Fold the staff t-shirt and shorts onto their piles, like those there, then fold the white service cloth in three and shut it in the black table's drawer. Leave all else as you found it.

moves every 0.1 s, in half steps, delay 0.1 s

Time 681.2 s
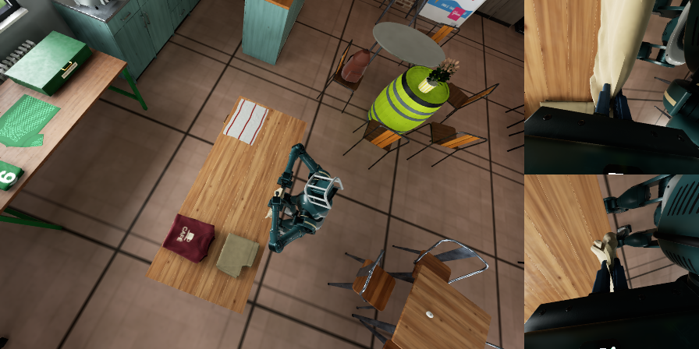C568 R607911377518598492590481461007e629875447 L589911332517598493591481463008e581880264

R523496491 L524494492
R507498497499500497500
hold
hold
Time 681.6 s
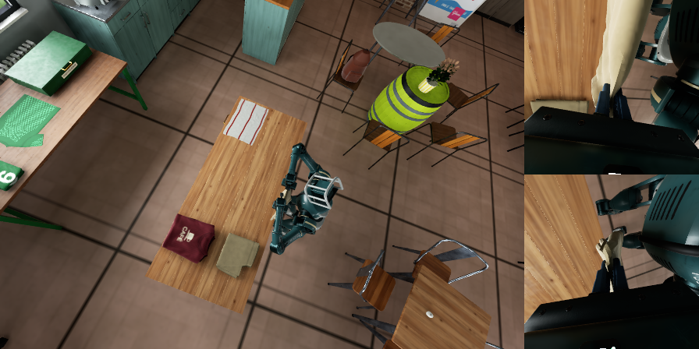C568 R614910374520598491589478461007e630873446 L595909330519598492591480464008e582879262

hold
hold
hold
hold
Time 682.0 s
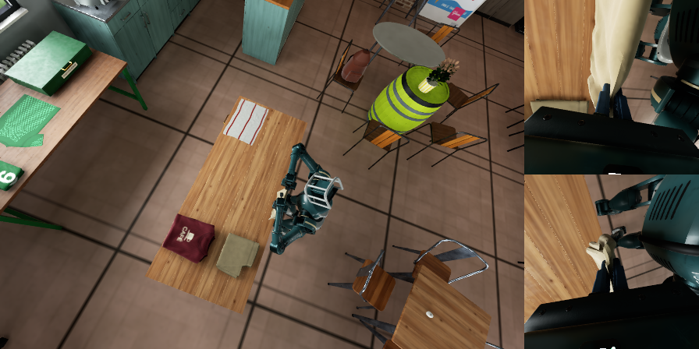C568 R613910374520598491589478461007e630873446 L595909330519598492591479464008e582879262

hold
hold
hold
hold
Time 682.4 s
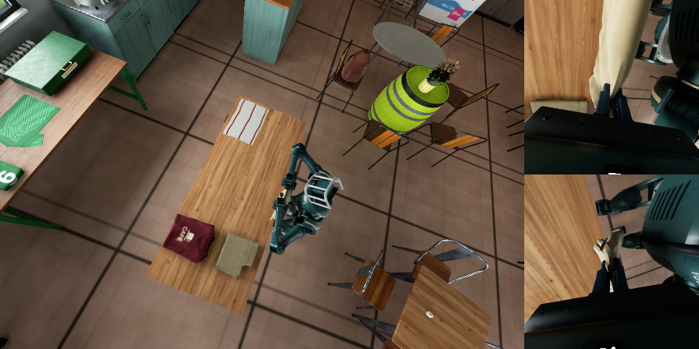C568 R613910374520598491589478461007e630874446 L595909330519598492591479464008e582879262

hold
hold
hold
hold
